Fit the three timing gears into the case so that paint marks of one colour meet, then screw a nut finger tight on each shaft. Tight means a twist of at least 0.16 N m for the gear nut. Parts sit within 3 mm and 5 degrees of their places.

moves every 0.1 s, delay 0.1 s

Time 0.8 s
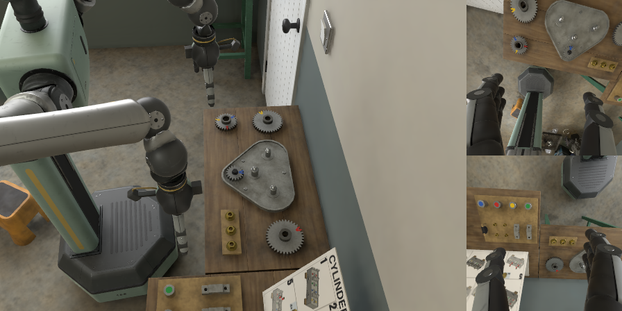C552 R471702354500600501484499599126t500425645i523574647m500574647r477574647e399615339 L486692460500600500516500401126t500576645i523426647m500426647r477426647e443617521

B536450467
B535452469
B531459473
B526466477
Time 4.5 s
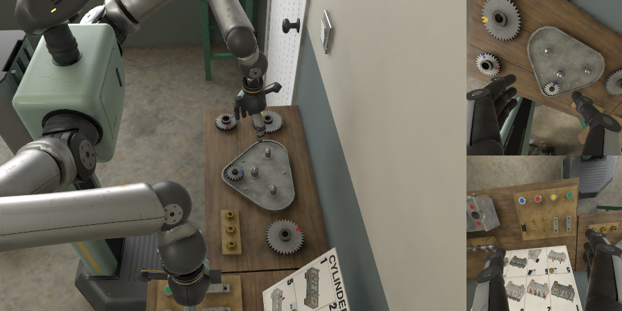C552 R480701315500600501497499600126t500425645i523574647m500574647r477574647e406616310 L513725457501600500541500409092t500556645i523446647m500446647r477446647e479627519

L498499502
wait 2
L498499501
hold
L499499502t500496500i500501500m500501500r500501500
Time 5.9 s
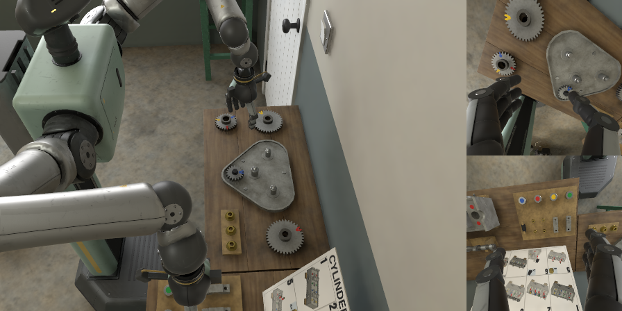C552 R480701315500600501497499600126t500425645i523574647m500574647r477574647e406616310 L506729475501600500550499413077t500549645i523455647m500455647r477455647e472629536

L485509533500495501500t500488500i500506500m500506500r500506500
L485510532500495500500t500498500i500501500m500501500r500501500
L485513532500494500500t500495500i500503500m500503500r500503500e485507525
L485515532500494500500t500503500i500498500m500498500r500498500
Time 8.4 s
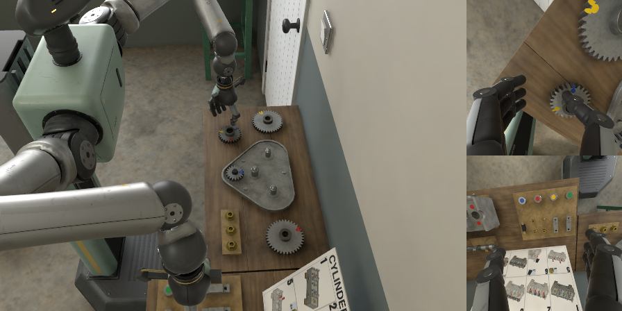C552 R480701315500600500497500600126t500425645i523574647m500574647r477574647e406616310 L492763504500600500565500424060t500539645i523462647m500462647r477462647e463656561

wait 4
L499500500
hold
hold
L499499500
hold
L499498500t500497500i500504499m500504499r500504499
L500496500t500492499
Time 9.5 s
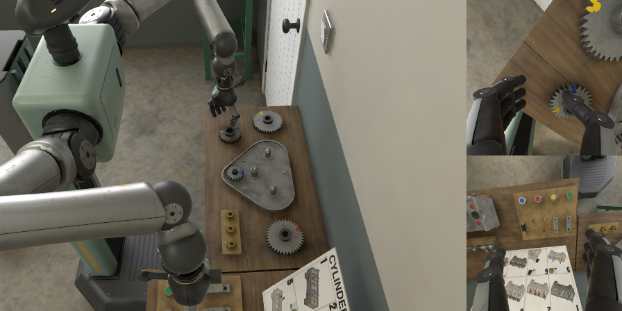C552 R480701315500600500497500600126t500425645i523574647m500574647r477574647e406616310 L492763503500600500565500424060t500539645i523462647m500462647r477462647e463656561

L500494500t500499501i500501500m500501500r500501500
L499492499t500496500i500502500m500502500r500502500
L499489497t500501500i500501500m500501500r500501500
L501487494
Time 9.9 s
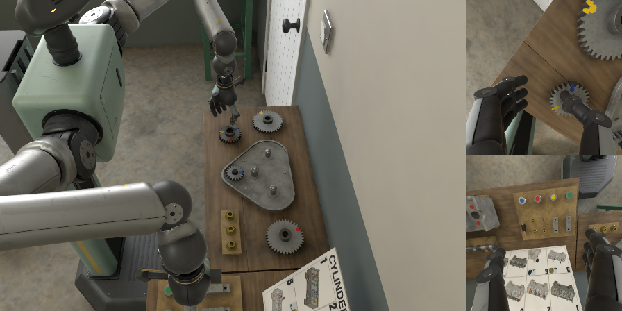C552 R480701315500600500497500600126t500425645i523574647m500574647r477574647e406616310 L492760503500600500565500424053t500535645i523465647m500465647r477465647e463654561

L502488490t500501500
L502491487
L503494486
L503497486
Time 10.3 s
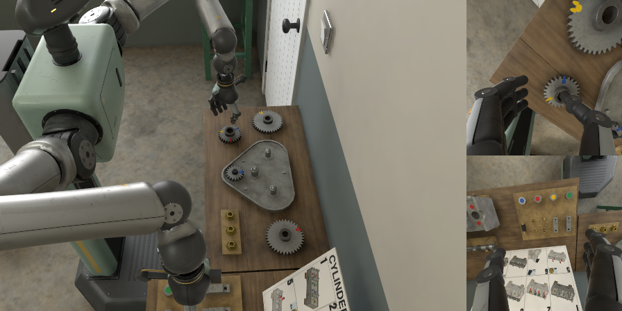C552 R480701315500600500497500600126t500425645i523574647m500574647r477574647e406616310 L493756498500600500565500424053t500536645i523465646m500465646r477465646e466652557

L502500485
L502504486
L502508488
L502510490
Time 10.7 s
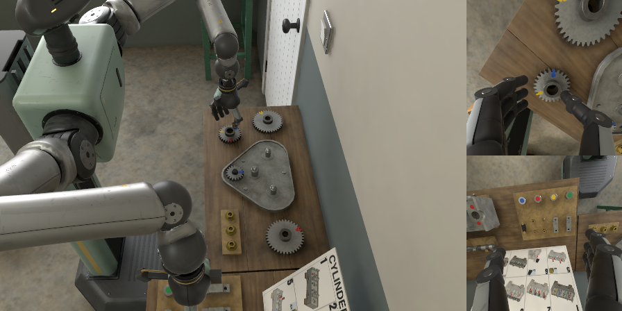C552 R480701315500600500497500600126t500425645i523574647m500574647r477574647e406616310 L495757491500600501565500424053t500536645i523465646m500465646r477465646e471653552

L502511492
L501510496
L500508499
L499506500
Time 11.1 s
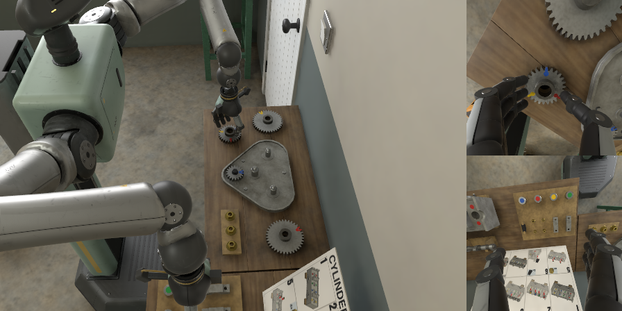C552 R480701315500600501497499600126t500425645i523574647m500574647r477574647e406616310 L496761488500600501565500424053t500536645i523465646m500465646r477465646e474656549

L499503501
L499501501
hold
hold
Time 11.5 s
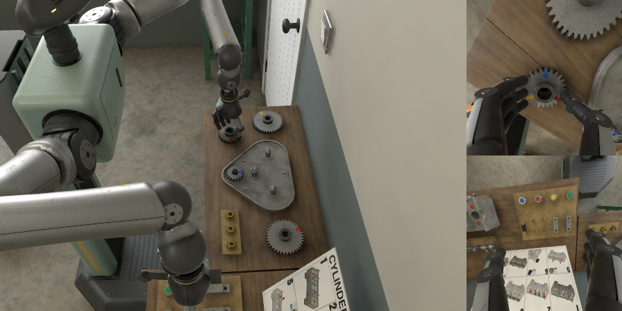C552 R480701315500600501497499600126t500425645i523574647m500574647r477574647e406616310 L496763488500600500565500424053t500536645i523465646m500465646r477465646e474657549

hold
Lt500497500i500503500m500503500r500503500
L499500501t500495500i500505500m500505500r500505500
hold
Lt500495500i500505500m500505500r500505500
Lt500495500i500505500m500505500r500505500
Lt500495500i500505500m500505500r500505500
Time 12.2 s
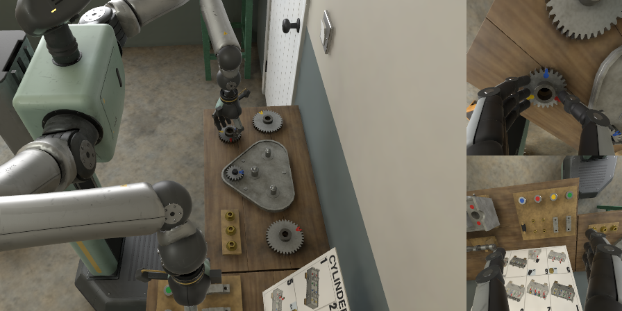C552 R480701315500600501497499600126t500425645i523574647m500574647r477574647e406616310 L496763488500600500565500424043t500531645i523471646m500471646r477471646e474657549

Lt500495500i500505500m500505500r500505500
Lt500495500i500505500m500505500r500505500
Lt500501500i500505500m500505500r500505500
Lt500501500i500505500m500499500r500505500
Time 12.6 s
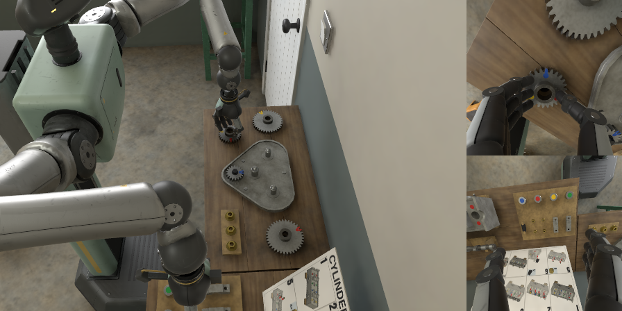C552 R480701315500600501497499600126t500425645i523574647m500574647r477574647e406616310 L496763488500600500565500424035t500527645i523477646m500475647r477477646e474657549

Li500505500m500499500r500505500
Li500505500r500505500
Li500505500r500505500
Li500505500r500505500
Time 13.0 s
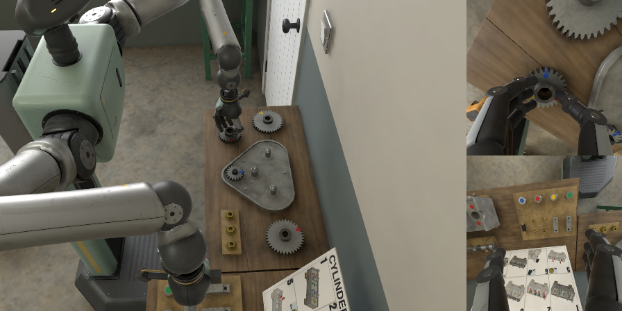C552 R480701315500600501497499600126t500425645i523574647m500574647r477574647e406616310 L496763488500600500565500424037t500529645i523482646m500474647r477482646e474657549

Li500505500r500505500
Li500505500r500505500
Li500505500r500505500
Li500505500r500500499
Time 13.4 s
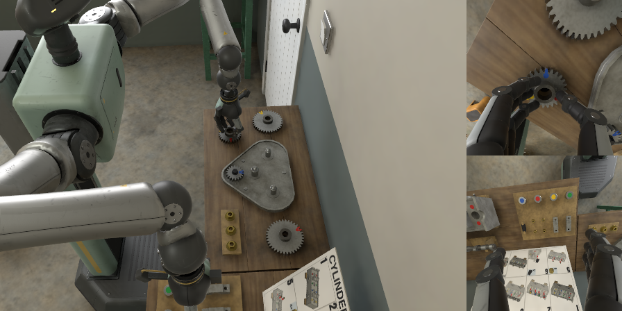C552 R480701315500600501497499600126t500425645i523574647m500574647r477574647e406616310 L496763488500600500565500424037t500529645i523488646m500474647r477487647e474657549

Li500505500r500499500
Li500505500
Lt500499500i500502500m500501500
Lt500488497i500505498m500507499r500506498
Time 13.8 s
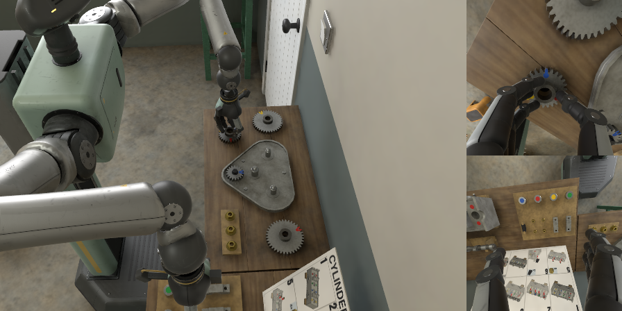C552 R480701315500600501497499600126t500425645i523574647m500574647r477574647e406616310 L496763488500600500565500424037t500529645i523493647m500474647r477486647e474657549

Lt500477492i500509495m500512497r500512496
L499499500500499500500t500483494i500507496m500509497r500509496
L499498501500498500500t500483495i500505498m500511497r500509497
L499497502500496500500t500487496i500501501m500513497
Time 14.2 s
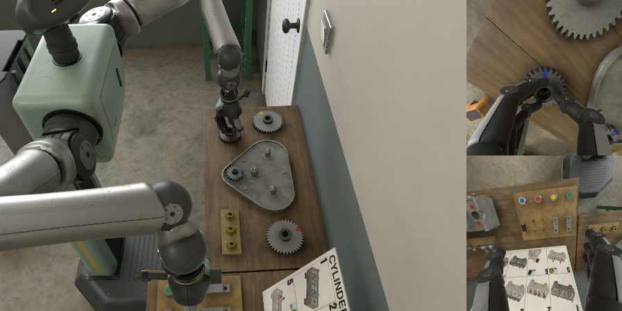C552 R480701315500600501497499600126t500425645i523574647m500574647r477574647e406616310 L496762488500600500566500425023t500518642i523500643m500477646r477493644e474656549

L499496501500495500500t500495499i500500501m500507499r500502500
L499494501500493500500t500494498r500502499
L499492501499492500500t500493497i500501499m500505498r500502499
L500491500499491500500t500493498i500503499m500507498r500504499e499493500
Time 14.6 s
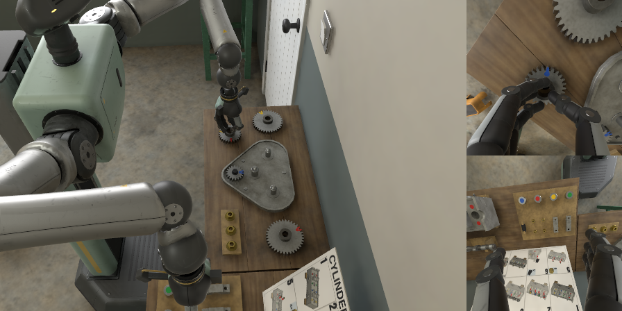C552 R480701315500600501497499600126t500425645i523574647m500574647r477574647e406616310 L496760488500600500574500432012t500513641i523500644m500483645r477495644e473656550

L499490499500490500500t500493498i500504499m500506499r500505499
L499489498500488500500t500508505i500495503m500497502r500495503
L500488498500487500500t500507505m500498502r500497503
L501486498500485500500t500504505i500494503m500500502r500498503
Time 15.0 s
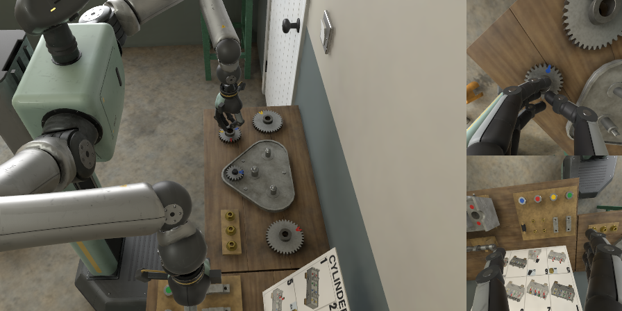C552 R480702315500600501497499600126t500425645i523574647m500574647r477574647e406615310 L496755487500600500584500446012t500514643i523499645m500485646r477494646e473653550

L501486497500484500500t500499502m500503501
L502486495500483500500t500496500m500504500r500502500
L503486493500482500500t500495500m500505500e503491493
L504487491500482500500t500495500m500505500e504484488
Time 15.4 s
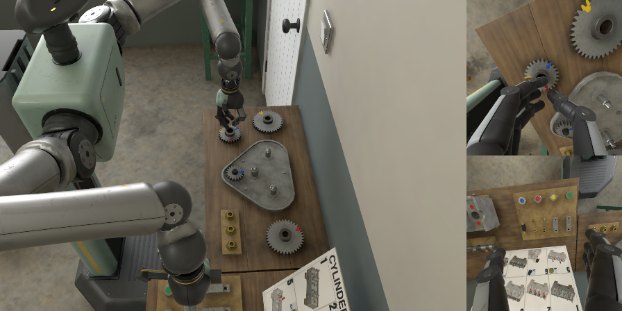C552 R480701315500600500497500600126t500425645i523574647m500574647r477574647e406615310 L497749485500600500595500470007t500512645i523496647m500488646r477496647e473650549

L503488490500482500500t500495500m500504500
L503490489500482500500t500495500m500505500
L505492488500482500500t500496500m500505500e507495487
L506493487500482500500t500490496i500505498m500505498r500506498
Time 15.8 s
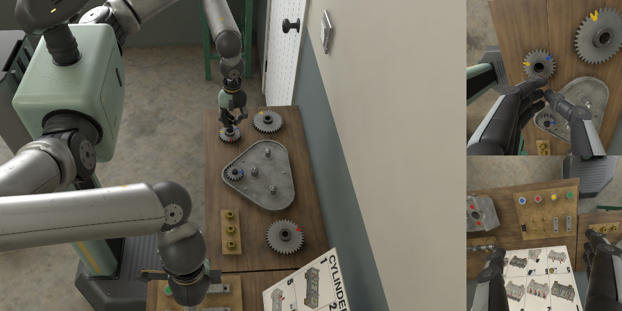C552 R480701315500600500497500600126t500425645i523574647m500574647r477574647e406616310 L499745480500600500600500497000t500508645i523496647m500493647r477496647e475646543

L505493486500482500500t500479488i500511494m500511494r500512494
L505494486500482500500t500473482i500515492m500516492r500515492e506489484
L506495486500481500500t500475483m500518492
L506495486500481500500i500506497r500506497
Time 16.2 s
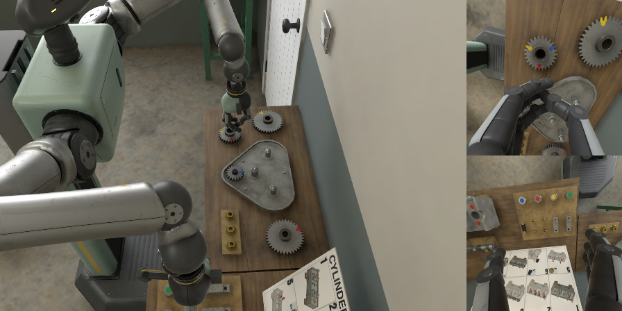C552 R480701315500600500497500600126t500425645i523574647m500574647r477574647e406616310 L502743473500600501597500525000t500499641i523509640m500489648r477509640e478642537

L506496485499482500500t500482487i500501500m500520491r500501500e507499486
L506497485499482500500t500488492i500497502m500518492r500497502
L507498486500482500500t500492495i500496503r500496503
L506499486500482500500i500497502m500518492
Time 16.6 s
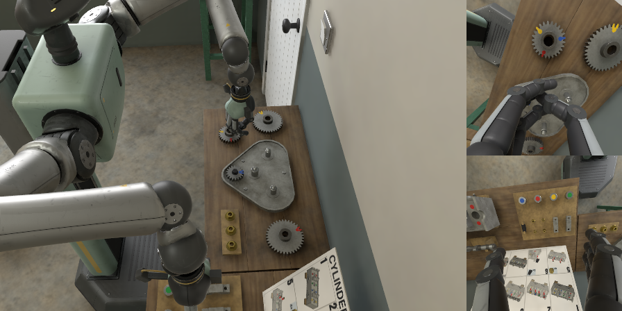C552 R480701315500600500497500600126t500425645i523574647m500574647r477574647e406615310 L505742466499600500586500551000t500496639i523509641m500487649r477509641e481642530

L506498486500482499500t500502502i500492504m500512496r500492504
L507498486500482499500t500509505i500488505m500509498r500488505e506498483
L506500485500482500500m500508498e504492480
L506500486500481500500
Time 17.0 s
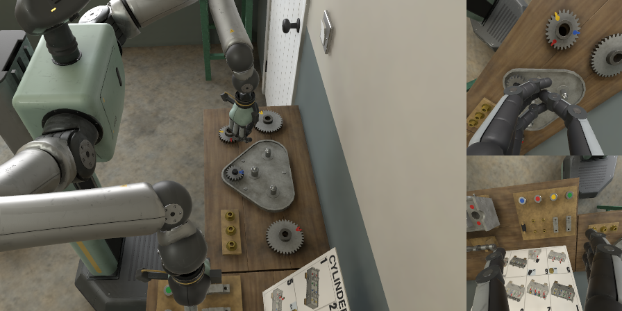C552 R480701315500600500497500600126t500425645i523574647m500574647r477574647e406616310 L509742460500600500569500573000t500503644i523499645m500490649r477499645e484641523

L506500485500481500500t500493496i500502499m500512495r500502499
L506500486499482500500t500482490i500509496m500516493r500509496
L506501486499482499500t500480488i500511495m500517492r500511495
L506501487500482499500t500484491i500507497m500516493r500506497
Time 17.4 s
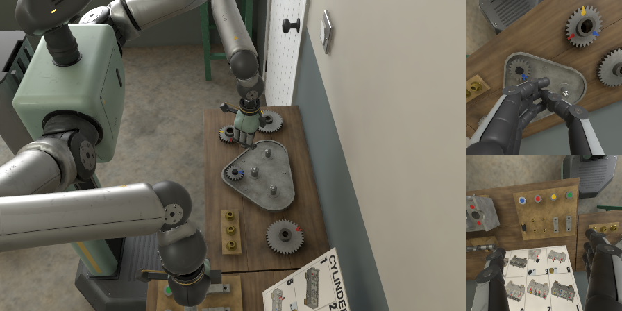C552 R480701315500600500497500600126t500425645i523574647m500574647r477574647e406616310 L512742453500600500545500589000t500500643i523504643m500490649r477504643e486644517

L505502487500483500500t500492496i500499501m500514495r500499501
L505502488500484500500t500495497i500496502m500513495r500496502e505504485
L505503489500485500500t500497498i500495502m500512495r500495502e503500485
L504503491500486500500t500498499i500496502m500511496r500496502e501497485
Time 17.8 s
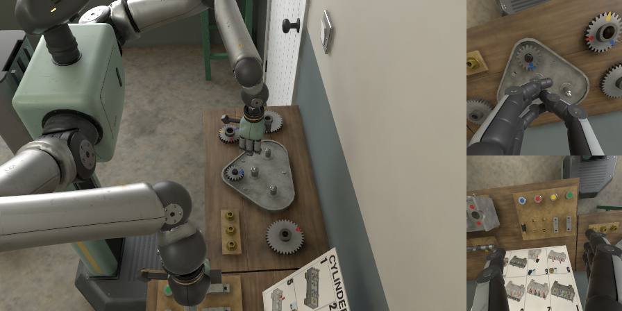C552 R480701315500600501497499600126t500425645i523574647m500574647r477574647e406615310 L514743447500600500522500597000t500501643i523503644m500489649r477503644e488645511

L503503492500487500500t500492496i500500499m500514495r500501500
L503503493500489499500t500488493i500503498m500516493r500503498e502501490
L503504495499491499500t500490495i500502499m500514494r500502499
L502504496499492500500t500492495
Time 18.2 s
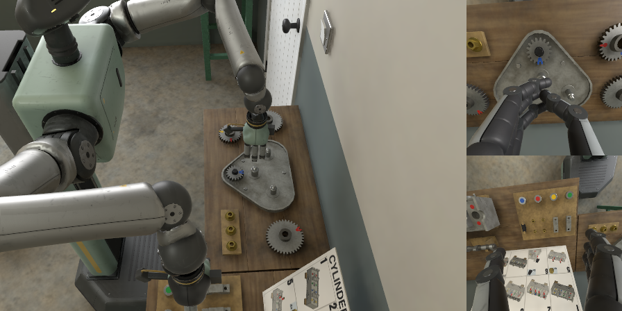C552 R480701315500600501497499600126t500425645i523574647m500574647r477574647e406615310 L516745444500600500505500600000t500501643i523503643m500490649r477503643e488645507

L501504496500493500500t500490495m500515494r500501500
L500503497500494500500t500492495m500514494r500501500
L499503499500496500500t500492496r500499500
L499502501500497500500t500494497i500499501m500513495r500498501
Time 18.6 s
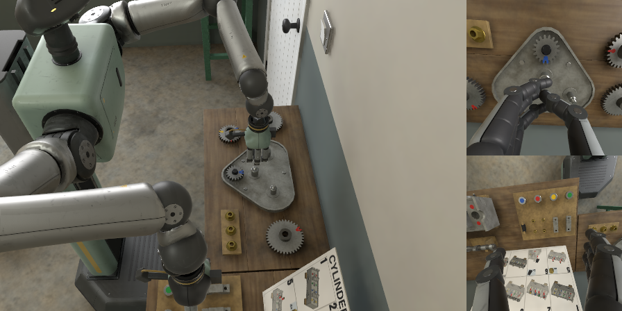C552 R480702315500600501497499600126t500425645i523574647m500574647r477574647e406615310 L517747442499600500496500600000t500500642i523503643m500489649r477504643e489647505

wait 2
Lt500496497i500499500m500512495
Lt500496498i500498500m500511495r500498500
Lt500495497i500499500m500512495r500499500
Lt500488494i500503499m500515494r500503499
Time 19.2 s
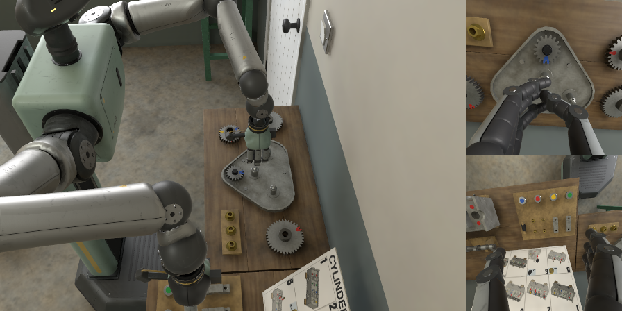C552 R480701315500600501497499600126t500425645i523574647m500574647r477574647e406615310 L517747442499600500494500600000t500502643i523501644m500490649r477501644e489648505

Lt500485492i500505498m500517493r500505498
Lt500486492m500516493r500504498
L499499502500502500500t500499497i500493501m500507495r500493501
L498499503500504500500t500521502i500477504m500490498r500477504
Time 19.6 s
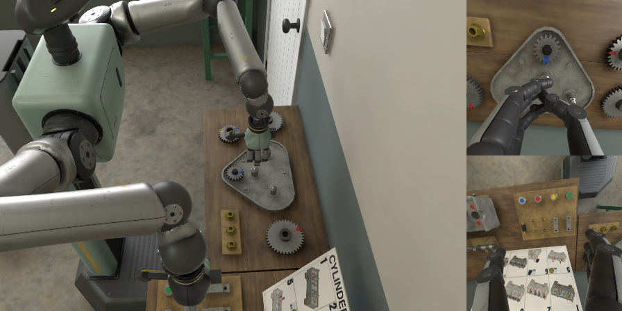C552 R480701315500600501497499600126t500425645i523574647m500574647r477574647e406615310 L517747443499600500496500600000t500499642i523504643m500488649r477504643e489648505

L497499505500505499500t500536503i500463504m500477498r500463504
L497499506500506499500i500471502m500478499r500471502
L496499507500507500500t500525501i500479500m500482499r500479500
L496498508500509500500t500513500i500489500r500489500
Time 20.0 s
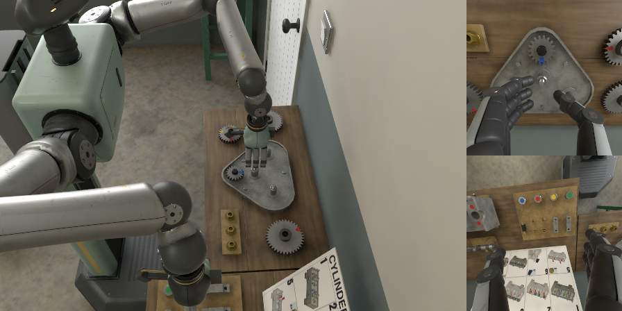C552 R480701315500600501497499600126t500425645i523574647m500574647r477574647e406615310 L516747445500600500505500600045t500531645i523471646m500468647r477471646e488647507

L495498509500511500500m500496500
L494498511500512500500
L493499512500514500500
L493499513499515500500e496493509
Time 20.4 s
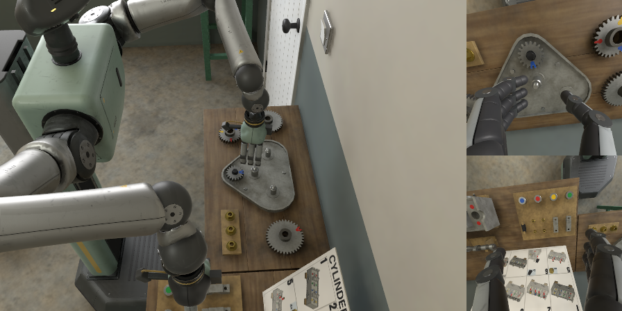C552 R480701315500600501497499600126t500425645i523574647m500574647r477574647e406615310 L514747449500600500523500597055t500537645i523465647m500464647r477465647e487645511

L493499514500516500500
L493498515500518500500
L493499516500519500500
L493499516500519500500
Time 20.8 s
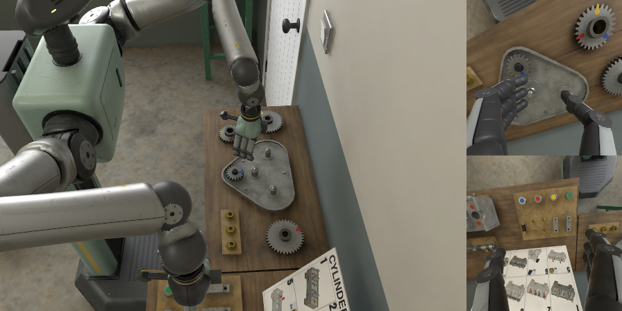C552 R480701315500600501497499600126t500425645i523574647m500574647r477574647e406616310 L511746455500600500548500587055t500537645i523465647m500464647r477465647e485642517

L492499516500518500500
L491499517500519500500
L492499516500519500500
L492499516500519500500
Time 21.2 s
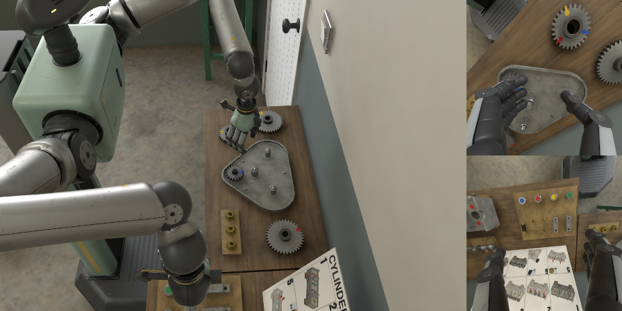C552 R480701315500600501497499600126t500425645i523574647m500574647r477574647e406616310 L508746462500600500571500570055t500537645i523465647m500464647r477465647e483640523

L491500516500519500500e494493511
L492500516500519500500
L492499516500519500500
L492500516500519500500
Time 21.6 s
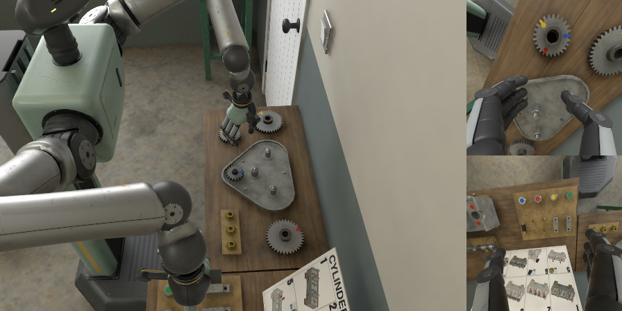C552 R480701315500600501497499600126t500425645i523574647m500574647r477574647e406616310 L505746468500600500589500546055t500537645i523465647m500464647r477465647e480637529

L492500516500519500500
L492500516500519500500
L492501516500519500500
L492502517500519500500
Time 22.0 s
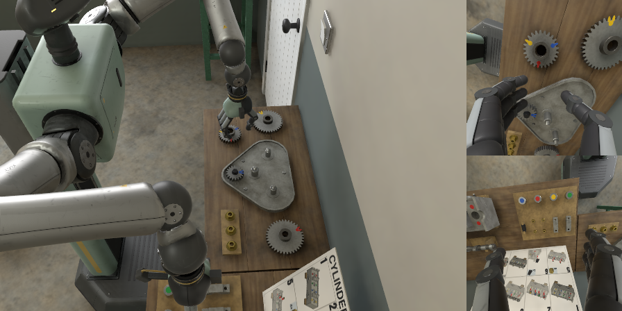C552 R480701315500600501497499600126t500425645i523574647m500574647r477574647e406616310 L502747475500600500598500519055t500537645i523465647m500464647r477465647e477636534

L492502516500519500500e494496508
L492503515500518500500
L492505514500518500500e496508513
L492506515500519500500
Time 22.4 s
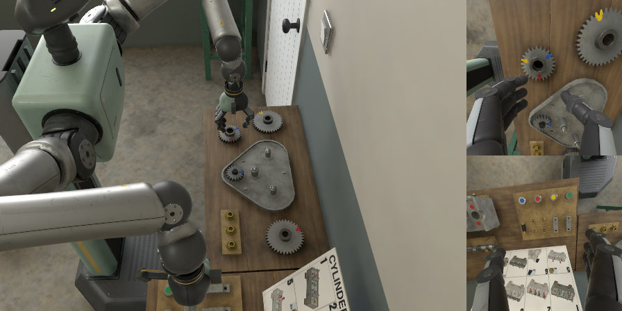C552 R480702315500600501497499600126t500425645i523574647m500574647r477574647e406615310 L499749481500600500600500490055t500537645i523465647m500464647r477465647e474636540

L493508513500519500500e497509511
L494510511500519500500e498513511
L494512510500519500500e500518511
L496513508500518500500
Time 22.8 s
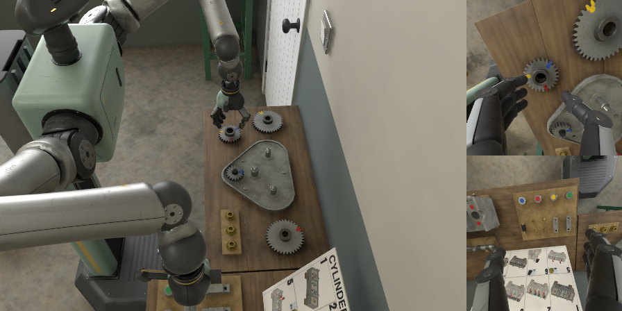C552 R480701315500600501497499600126t500425645i523574647m500574647r477574647e406615310 L496753486500600500592500462055t500537645i523465647m500464647r477465647e473642545

L497513506500517500500
L498513503500515500500e502514502
L498511502500514499500e502518504
L498510502500513499500
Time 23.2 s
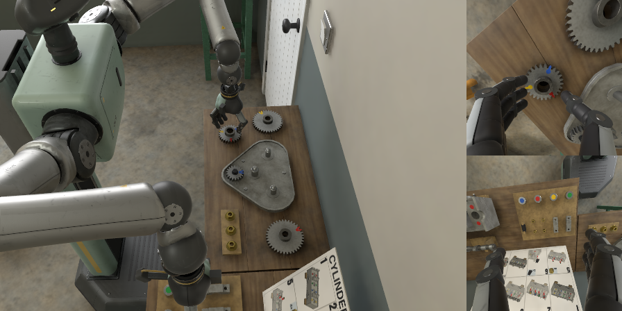C552 R480702315500600501497499600126t500425645i523574647m500574647r477574647e406615310 L496759488500600500581500441055t500537645i523465647m500464647r477465647e474648547

L499508502500511500500
L499508501500509500500
L499507500500508500500
L499506501500507500500e501510501
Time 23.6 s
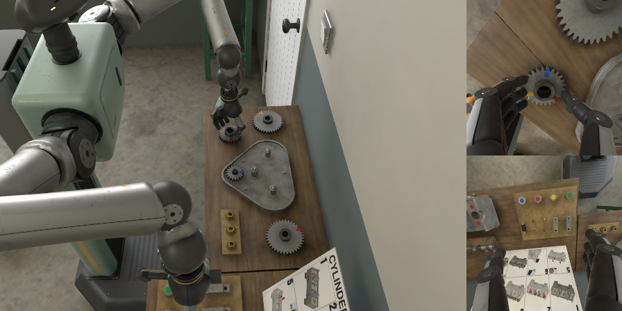C552 R480701315500600501497499600126t500425645i523574647m500574647r477574647e406615310 L496763488500600500571500429055t500537645i523465647m500464647r477465647e475650546

L499504501500505500500
L499503501500504500500e500510503
hold
hold
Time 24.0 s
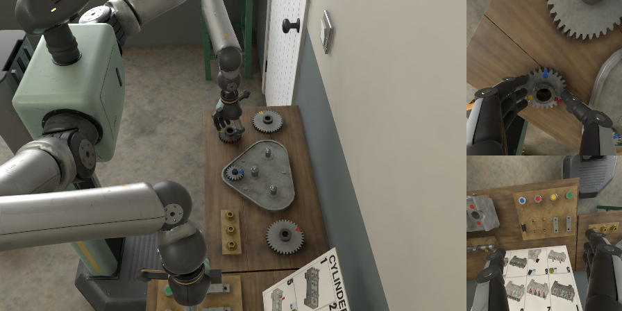C552 R480701315500600500497500600126t500425645i523574647m500574647r477574647e406616310 L496764488500600500566500425055t500537645i523465647m500464647r477465647e475653547

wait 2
Lt500497500i500504500m500504500r500504500
Lt500495500i500505500m500505500r500505500
Li500505500m500505500r500505500
Lt500495500i500505500m500505500r500505500
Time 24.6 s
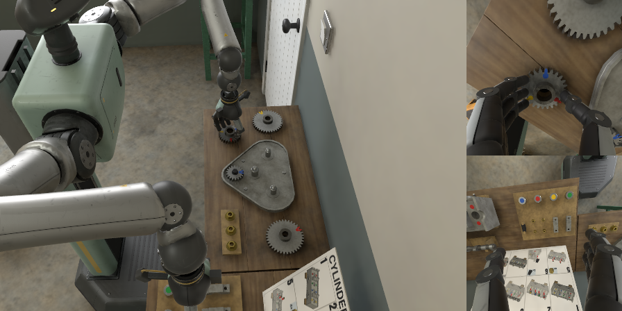C552 R480701315500600501497499600126t500425645i523574647m500574647r477574647e406616310 L496764488500600500566500425050t500535645i523468647m500467647r477468647e475654547

Lt500495500i500505500m500505500r500505500
Lt500495500i500505500m500505500r500505500
Lt500495500i500505500m500505500r500505500
Lt500495500i500505500m500505500r500505500
